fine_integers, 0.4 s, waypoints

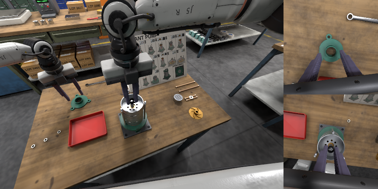R 391 -1 186, 0 0 -100, 22 -97 0, 19. L 550 302 63, 0 0 -100, 49 -87 0, 56. Base. Head -7 50. Camera 146 -9 508, 63 -8 -77, -12 -99 0
39125,-127,18585,31190,3521,-42,1937,54960,30168,6285,-30400,-7882,20,5636,0,0,0,-1218,8801

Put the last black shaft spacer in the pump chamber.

39132,-121,18326,31190,3525,-40,1729,54956,30165,6289,-30424,-7859,5,5636,0,-1,4,-1214,8799
